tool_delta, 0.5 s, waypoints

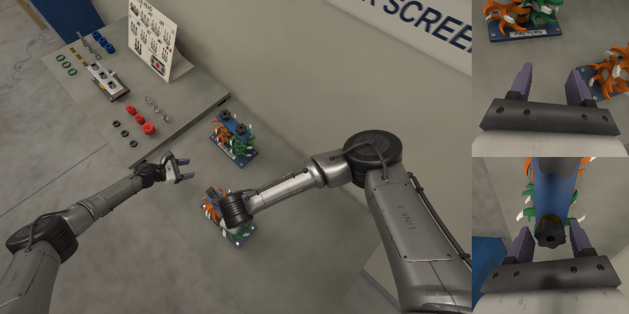R 0 691 83, 0 100 0, 52 0 86, 58. L -198 794 301, 83 45 34, 38 -1 -93, 55. Base. Head 0 66. Camera 918, 0 91 41, 100 0 0

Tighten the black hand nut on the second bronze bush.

R500500500500500500476 E500500
